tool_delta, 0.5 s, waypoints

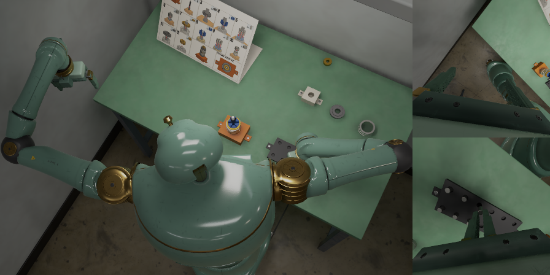R 204 1640 470, 0 100 0, -97 0 -24, 10. L -539 1298 657, 0 100 0, 100 0 0, 110. Base. Camera 2548, -9 94 34, 100 9 0

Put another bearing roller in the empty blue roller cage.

R358590447500500500490 L500500500 B500500500
